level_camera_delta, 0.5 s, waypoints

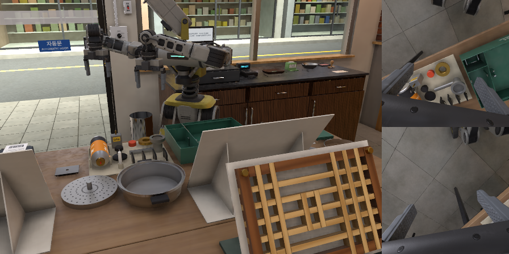R -466 311 1548, 0 100 0, 94 0 -34, 110. L -180 326 1343, 0 100 0, 94 0 -34, 110. Base. Camera 564, 0 36 93, 100 1 0

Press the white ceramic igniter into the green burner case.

R500500500500500500500 L500500500500500500500 B602500501
